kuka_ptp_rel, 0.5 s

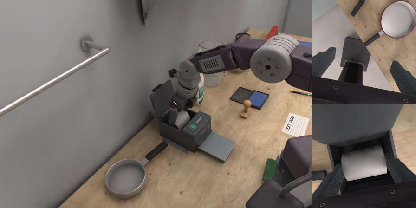R joints 48 74 46 1 45 -4, 458 -626 90, 19 -19 -96, -71 -71 0, 80. L joints -31 25 61 0 93 31, 407 -19 420, 0 0 -100, 0 -100 0, 110. Torso joints 823. Camera 547 62 740, -1 -77 -64, -99 10 -11

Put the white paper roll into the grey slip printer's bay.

R: PTP_REL {A1 -0.01, A2 1.76, A3 -0.93, A4 0.01, A5 -0.83, A6 -0.01}
R: GRIP(73.6)
